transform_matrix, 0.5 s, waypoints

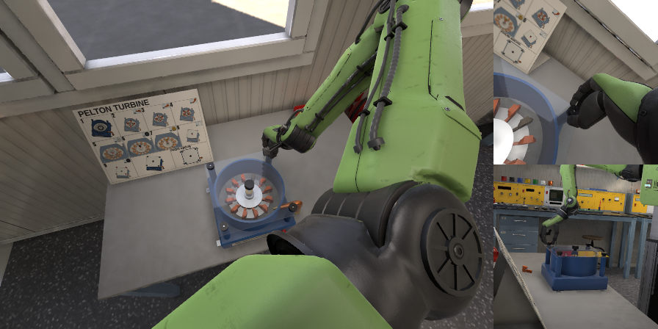R 401 -370 174, 1 0 -100, 94 -35 1, 21, tips 15 29 125, 24 65 125, 6 65 126, -10 41 66. Base. Head -37 57. Camera 106 -43 765, 43 -33 -84, -61 -80 0
matrix: 0.347 0.938 0.006 0.401 0.938 -0.347 0.001 -0.370 0.003 0.006 -1.000 0.174; gripper: 0.021; thumb: 0.015 0.029 0.125; index: 0.024 0.065 0.125; middle: 0.006 0.065 0.126; ring: -0.010 0.041 0.066
base: 0.000 0.000 0.000
head: -0.651 1.001

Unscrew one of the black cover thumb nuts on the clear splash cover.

matrix: 0.207 0.978 -0.024 0.401 0.978 -0.207 0.001 -0.369 -0.004 -0.024 -1.000 0.175; gripper: 0.004; thumb: 0.016 0.044 0.120; index: 0.023 0.059 0.124; middle: 0.006 0.056 0.123; ring: -0.010 0.041 0.063
base: 0.000 0.000 -0.001
